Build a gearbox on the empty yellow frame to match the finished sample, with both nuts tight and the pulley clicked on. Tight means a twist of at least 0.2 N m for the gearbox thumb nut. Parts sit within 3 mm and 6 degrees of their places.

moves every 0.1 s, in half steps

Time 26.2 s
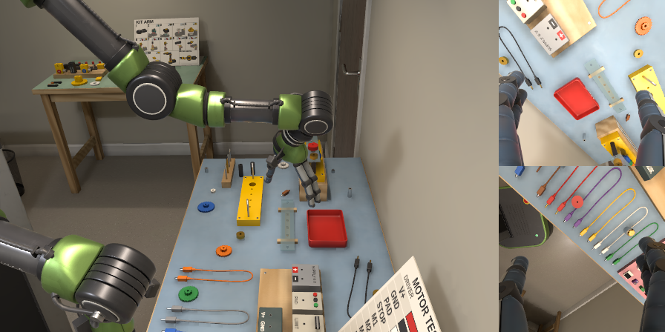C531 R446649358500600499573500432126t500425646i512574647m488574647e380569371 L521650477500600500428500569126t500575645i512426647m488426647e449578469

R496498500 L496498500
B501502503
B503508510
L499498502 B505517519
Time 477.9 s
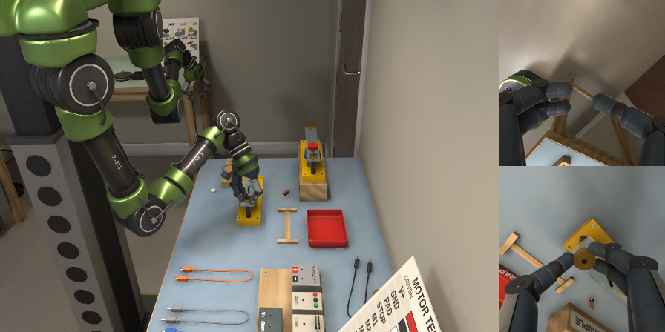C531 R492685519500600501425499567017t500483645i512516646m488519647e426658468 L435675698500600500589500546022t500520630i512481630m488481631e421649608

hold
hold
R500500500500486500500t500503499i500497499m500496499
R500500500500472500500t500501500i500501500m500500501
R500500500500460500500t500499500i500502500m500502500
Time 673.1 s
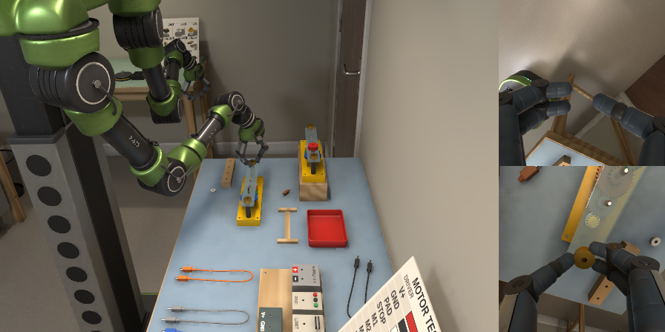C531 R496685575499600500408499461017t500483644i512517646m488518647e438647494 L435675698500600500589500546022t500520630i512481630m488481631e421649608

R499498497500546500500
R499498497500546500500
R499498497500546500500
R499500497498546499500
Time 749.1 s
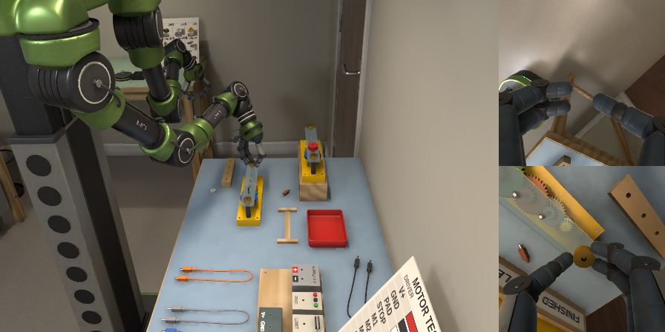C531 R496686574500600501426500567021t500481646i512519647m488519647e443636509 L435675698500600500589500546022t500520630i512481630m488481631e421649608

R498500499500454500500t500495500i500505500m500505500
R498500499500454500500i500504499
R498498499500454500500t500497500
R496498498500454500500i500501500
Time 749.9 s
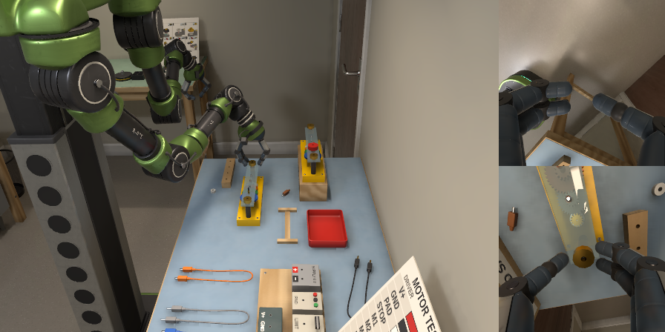C531 R496686575499600500402499518031t500475646i512524647m488524647e439642502 L435675698500600500589500546022t500520630i512481630m488481631e421649608

R498500499503454499500
R498498499502456501500
R498500499500456500500
R500498500500456500500
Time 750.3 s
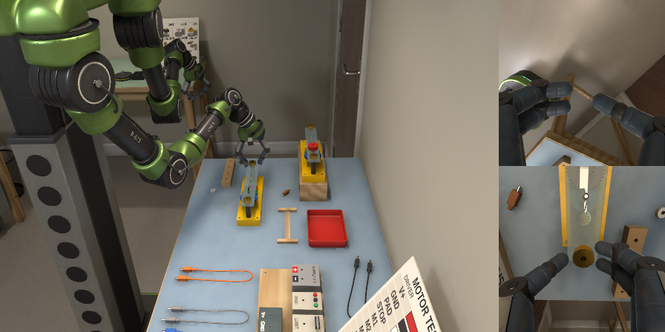C531 R496686575499600500400499490031t500475646i512524646m488524647e438645498 L435675698500600500589500546022t500520630i512481630m488481631e421649608

R500498500500454500500
R500498500502454501500
R498498499503454499500
R498498499503454499500
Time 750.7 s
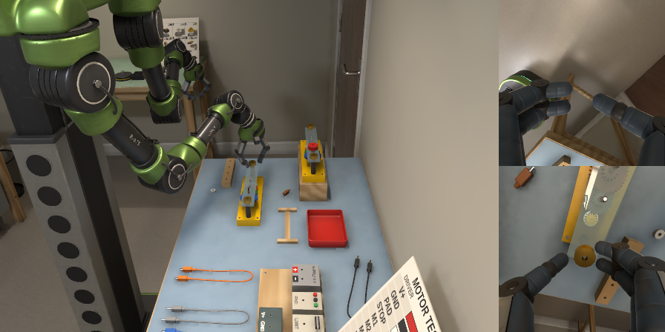C531 R497686575499600500407499463031t500475646i512524646m488524647e438647495 L435675698500600500589500546022t500520630i512481630m488481631e421649608

R497498497500454500500
R499498497500456500500
R498498499500458500500
R498498499502470501500
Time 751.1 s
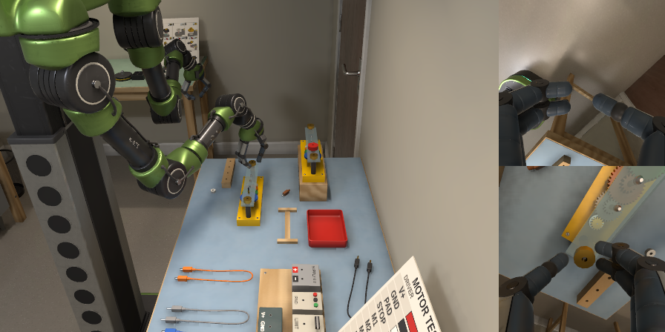C531 R496686575499600499420499440031t500475646i512524646m488524647e438648493 L435675698500600500589500546022t500520630i512481630m488481631e421649608

hold
hold
hold
hold
Rt500505500i500495500m500494500
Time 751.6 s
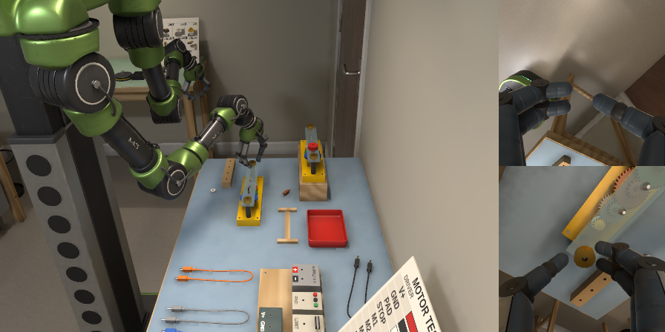C531 R496686575499600500425499434031t500475646i512524646m488524647e438648492 L435675698500600500589500546022t500520630i512481630m488481631e421649608

hold
Rt500505500i500495500m500494500
Rt500505500i500495500m500494500
Rt500505500i500499500m500499500
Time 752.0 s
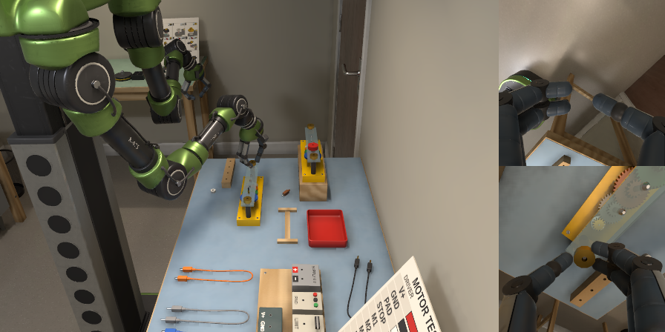C531 R496686575499600500424499435021t500481646i512519647m488519647e438648492 L435675698500600500589500546022t500520630i512481630m488481631e421649608

Rt500505500i500501500m500500499
Rt500502499i500498499m500496499
Rt500504498i500494498m500493498
Rt500507496i500491497m500490497
Rt500508497
hold
Ri500493498
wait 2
R500498500501516498500
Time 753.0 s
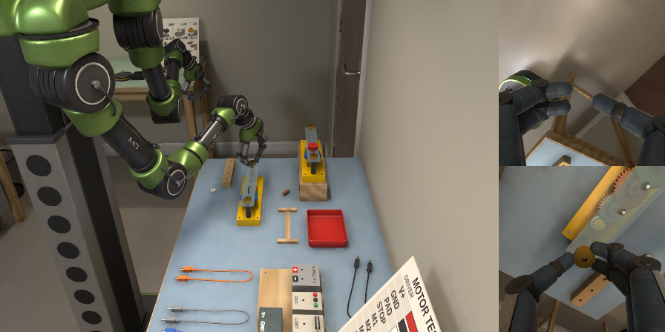C531 R496686575499600500424499435017t500484645i512518646m488517647e438648492 L435675698500600500589500546022t500520630i512481630m488481631e421649608

R500500500501530498500
R498500499498542499500
R499498497500544500500
R499498497500546500500
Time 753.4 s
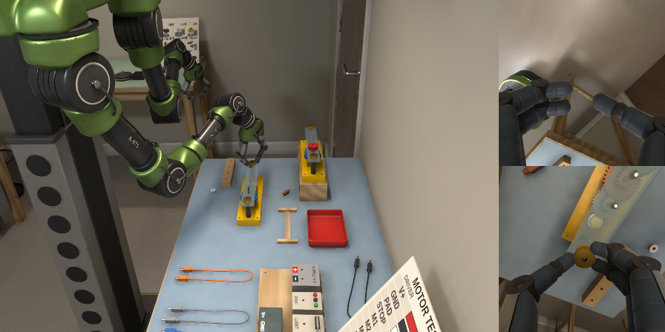C531 R496686575499600500413499452017t500484645i512518646m488518647e438648494 L435675698500600500589500546022t500520630i512481630m488481631e421649608

R499498497500546500500
R499500497498546499500
R499500497498546499500
R499500497499546497500
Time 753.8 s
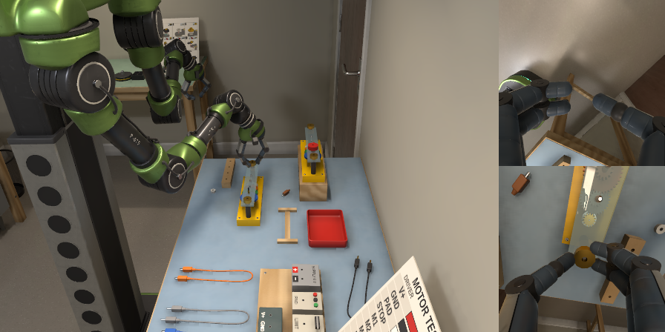C531 R497686575499600500403499477017t500484645i512518646m488518647e438646497 L435675698500600500589500546022t500520630i512481630m488481631e421649608

R499498497501546498500
R499498497500546500500
R499498497500546500500
R499498497500544500500
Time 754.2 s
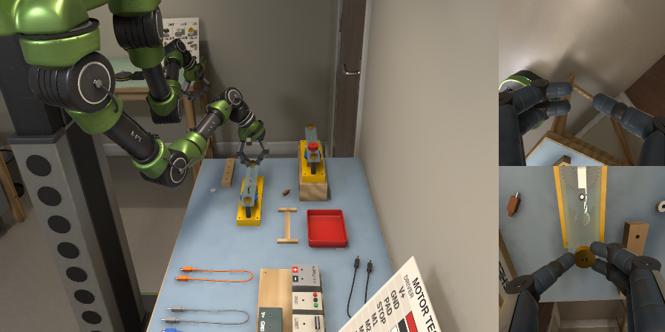C531 R497686575499600500400499505017t500484645i512518646m488518647e439644500 L435675698500600500589500546022t500520630i512481630m488481631e421649608

R497498497500544500500
R497498497500546500500
R499498497498546499500
R499498497498546499500
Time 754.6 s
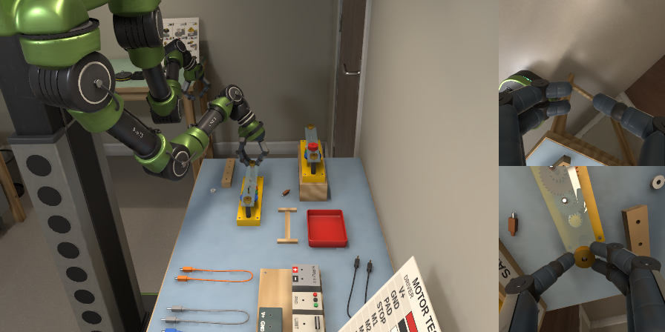C531 R496686574499600501405499532017t500484645i512518646m488517647e440641504 L435675698500600500589500546022t500520630i512481630m488481631e421649608

R498498499500546500500
R499498497500546500500
R499498497500544500500
R499498497500544500500
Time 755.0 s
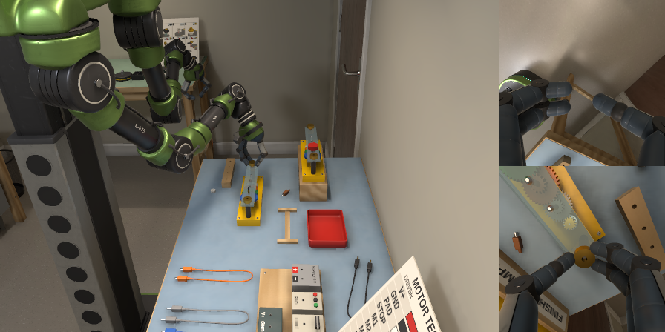C531 R496686574499600501418499557017t500484645i512518646m488517647e442637508 L435675698500600500589500546022t500520630i512481630m488481631e421649608

R499498497500546500500
R499498497500546500500
R499500497498542499500
R499498497498530499500
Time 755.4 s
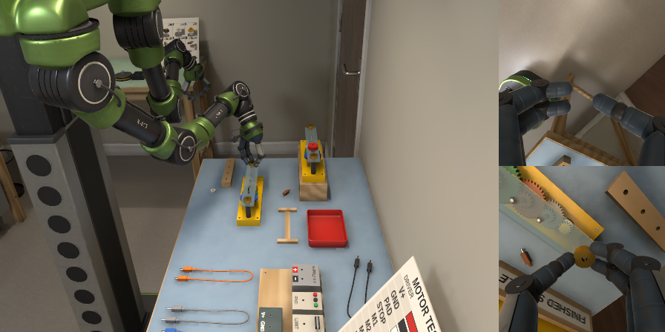C531 R496686574500600501436499577017t500484645i512518646m488517647e444634511 L435675698500600500589500546022t500520630i512481630m488481631e421649608

hold
hold
hold
hold
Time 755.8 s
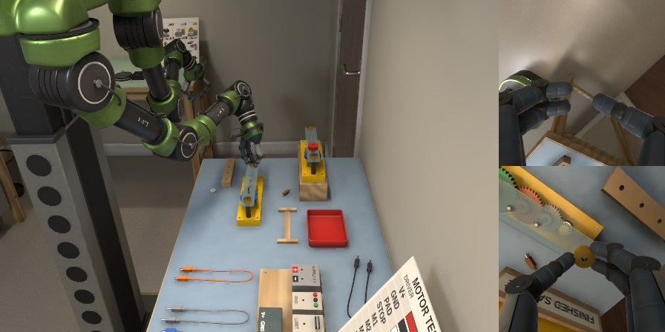C531 R496686574500600500441500581017t500484645i512518646m488517647e445633512 L435675698500600500589500546022t500520630i512481630m488481631e421649608

R501500498502484501500t500504499i500496499m500496499
R501500498502470501500t500499500i500499500m500499500
R501498498500458500500t500498500i500501500m500502500
R498498499500456500500t500497500i500502500m500503500
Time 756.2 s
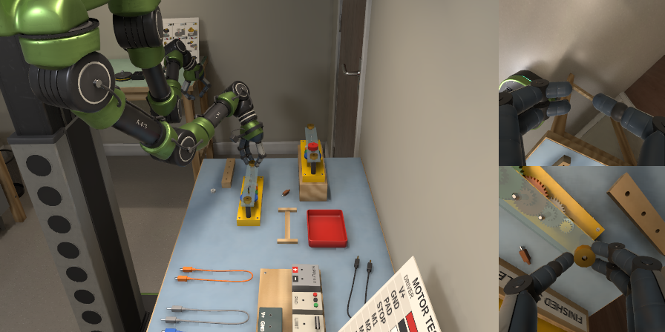C531 R496686574499600500428499569020t500482645i512520647m488519647e444635510 L435675698500600500589500546022t500520630i512481630m488481631e421649608

R498500499500454500500t500497500i500503500m500504500
R498498499500454500500t500495500i500504500m500505500
R499500497501454498500t500495500i500504500
R498498499501454498500i500501500
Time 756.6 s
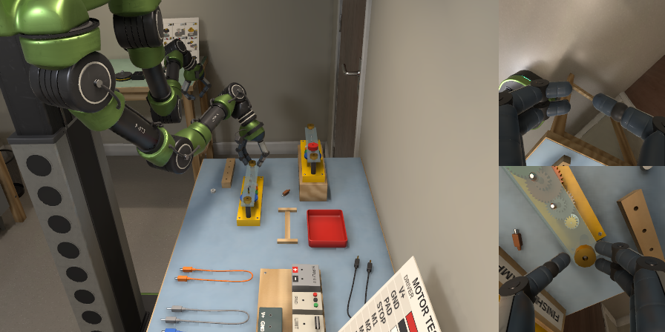C531 R497686574499600500412499547030t500477645i512524647m488523647e442638507 L435675698500600500589500546022t500520630i512481630m488481631e421649608

R496500498500454500500
R496498498502454501500
R498498499502454501500
R498498499502454501500
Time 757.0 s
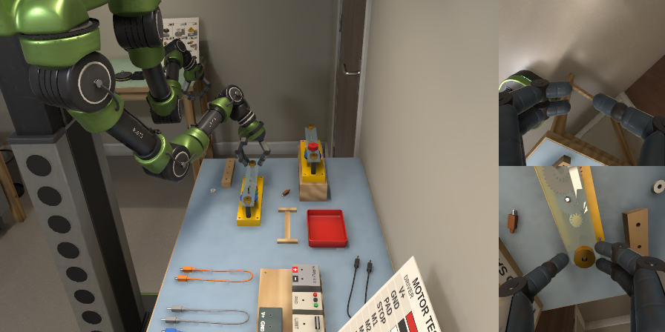C531 R497686574499600500402499521031t500476645i512523647m488524647e440642503 L435675698500600500589500546022t500520630i512481630m488481631e421649608

R498498499501454498500
R498498499501456498500
R498498499501456498500
R499498497500456500500
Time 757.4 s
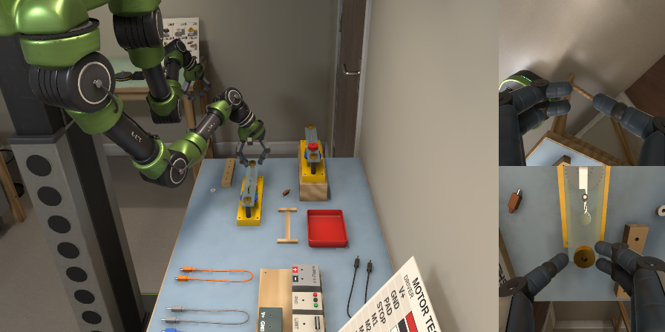C531 R497686575499600500400499494031t500476645i512523647m488524647e438644499 L435675698500600500589500546022t500520630i512481630m488481631e421649608

R498498499502454501500
R498498499502454501500
R498498499502454501500
R498498499500456500500
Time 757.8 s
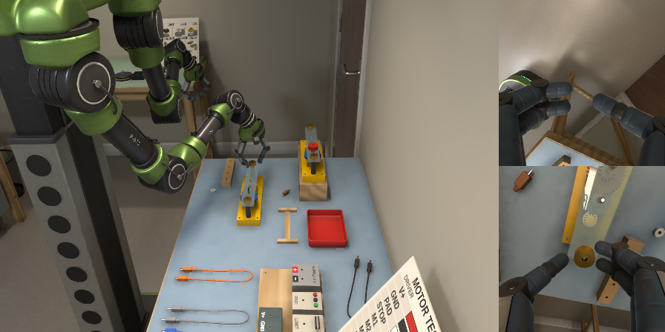C531 R497685575499600500406499466031t500476645i512523647m488524647e438646496 L435675698500600500589500546022t500520630i512481630m488481631e421649608

R496500498500456500500
R496500498500454500500
R498498499503454499500
R497498501503458499500
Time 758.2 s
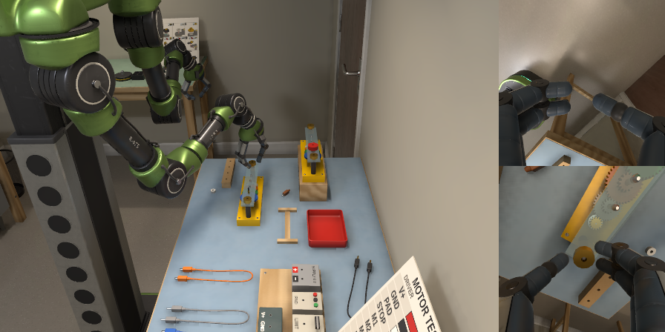C531 R496686575499600499418499442031t500476645i512523647m488524647e438648493 L435675698500600500589500546022t500520630i512481630m488481631e421649608

R498498499502470501500
hold
hold
hold
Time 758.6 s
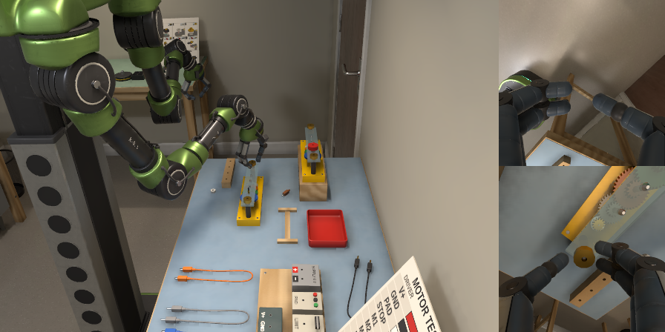C531 R496686575498600500425499434031t500476645i512523647m488524647e438648492 L435675698500600500589500546022t500520630i512481630m488481631e421649608

hold
Rt500505500i500494500m500494500
hold
Rt500505500i500494500m500494500
Rt500505500i500494500m500494500
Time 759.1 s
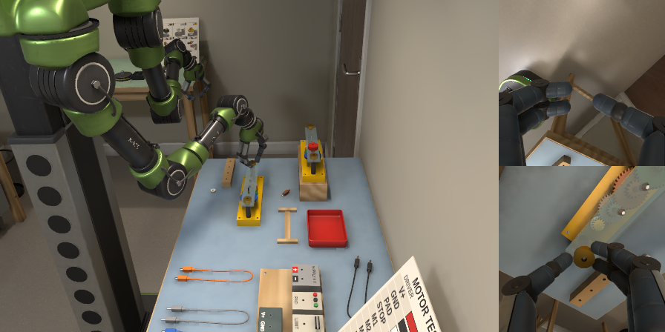C531 R496686575498600500425499434021t500481645i512519647m488519647e438648492 L435675698500600500589500546022t500520630i512481630m488481631e421649608

R498498499t500505500i500499499m500494499
Rt500502500i500500499m500499499
Rt500503498i500496498m500496498
Rt500506498i500492498m500494498
Rt500505498
hold
Rt500505498m500494498
hold
R498498499501502498500t500506498
R498498499501516498500m500494498
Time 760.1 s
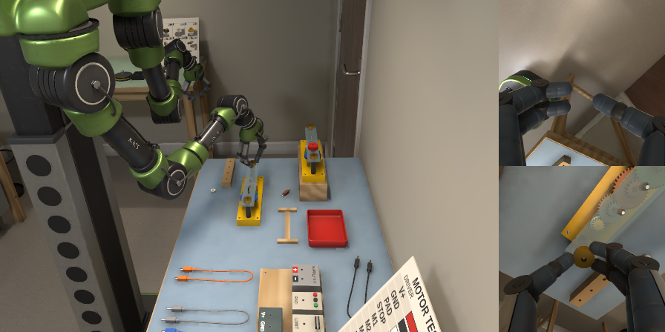C531 R496686575498600500424499435017t500483645i512517647m488517647e438648492 L435675698500600500589500546022t500520630i512481630m488481631e421649608

R499498497500530500500t500507498i500492498m500493498
R499498497500540500500t500507497
R499498497500544500500m500492497
R498498499499546497500
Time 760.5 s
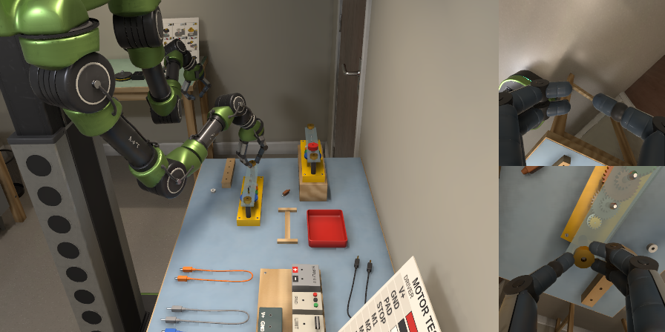C531 R496686575498600500413499451017t500483645i512517647m488517647e438648493 L435675698500600500589500546022t500520630i512481630m488481631e421649608

R499498497499546497500
R501498498500546500500
R501498498500546500500
R499498497500546500500
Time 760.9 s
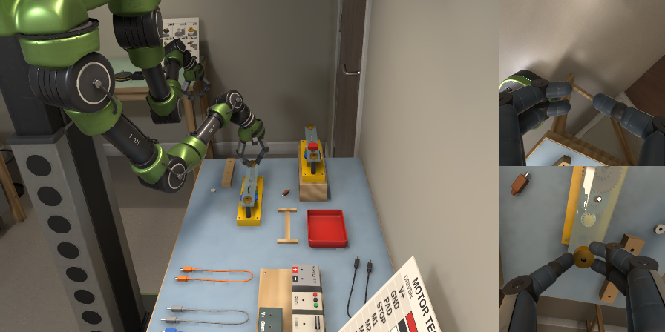C531 R496686575499600500403499477017t500483645i512517647m488517646e438646497 L435675698500600500589500546022t500520630i512481630m488481631e421649608

R499498497499546497500
R499498497499544497500
R499498497500544500500
R499498497500546500500
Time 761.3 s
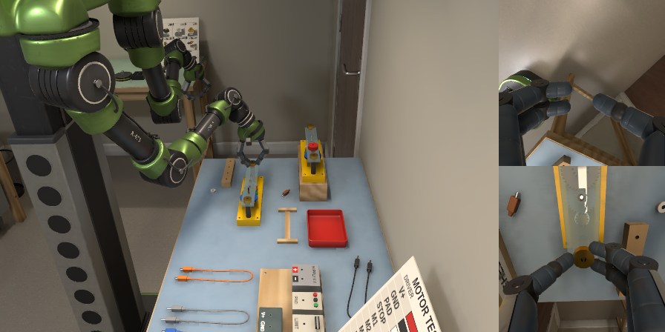C531 R496686575499600500400499504017t500483645i512517647m488517646e439644500 L435675698500600500589500546022t500520630i512481630m488481631e421649608

R499498497500546500500
R499500497498546499500
R499500497498546499500
R499498497500546500500
